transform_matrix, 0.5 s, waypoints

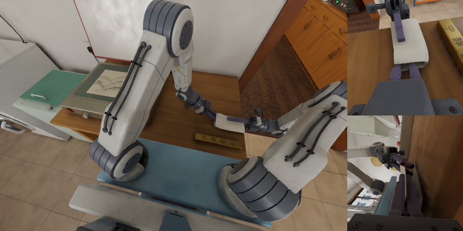R 594 -205 805, -3 100 1, 2 1 -100, 2. L 594 -140 795, -6 -79 -61, -100 8 0, 15. Camera 227 15 1335, 52 12 -84, 22 -98 0
right matrix: 0.999 0.022 -0.028 0.594 0.028 0.007 1.000 -0.205 0.023 -1.000 0.007 0.805; gripper: 0.002
left matrix: -0.049 -0.997 -0.064 0.594 -0.607 0.081 -0.790 -0.140 0.793 0.000 -0.609 0.795; gripper: 0.015

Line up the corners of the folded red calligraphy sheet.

right matrix: 1.000 -0.004 -0.028 0.595 0.028 0.003 1.000 -0.205 -0.004 -1.000 0.003 0.801; gripper: 0.000
left matrix: -0.049 -0.997 -0.062 0.594 -0.617 0.079 -0.783 -0.140 0.785 -0.001 -0.619 0.791
